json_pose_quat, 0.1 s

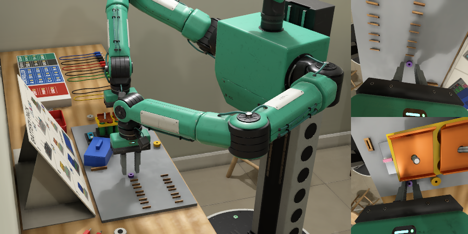R 450 -296 874, 0 0 -100, 95 -31 0, 16. L 592 -3 886, 0 0 -100, 95 -31 0, 28. Camera 1294 1138 1767, -53 -71 -46, -81 59 3
{"right": {"position": [0.450, -0.296, 0.874], "rotation": [0.001, -0.808, -0.589, 0.000], "gripper": 0.016}, "left": {"position": [0.592, -0.003, 0.886], "rotation": [0.000, -0.809, -0.588, 0.000], "gripper": 0.028}}

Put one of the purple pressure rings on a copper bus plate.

{"right": {"position": [0.450, -0.296, 0.878], "gripper": 0.013}}
